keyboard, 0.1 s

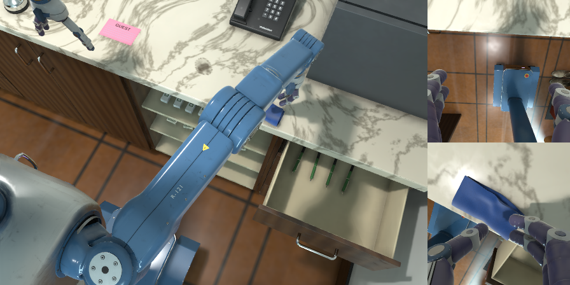R 184 920 534, -13 99 -1, 98 13 12, 26, tips 0 -22 146, 12 21 147, -12 21 147. L -401 786 650, 0 100 0, 92 0 -40, 126, tips 0 75 145, 12 -74 147, -12 -74 147. Camera 1208, 0 92 39, 100 0 0

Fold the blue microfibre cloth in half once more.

R> d1 s3 e4
